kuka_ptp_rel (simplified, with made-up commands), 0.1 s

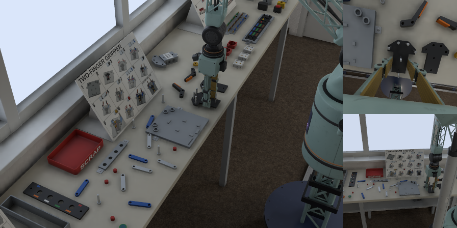R joints -5 46 133 -4 1 7, 579 45 835, 0 0 -100, 3 -100 0, 55. Torso joints 192. Base. Camera -1 1554 2105, 35 -68 -65, -89 -46 0

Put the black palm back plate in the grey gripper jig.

PTP_REL {A1 -0.49, A2 -1.32, A3 -0.09, A4 0.70, A5 1.42, A6 -0.21}
GRIP(45.3)
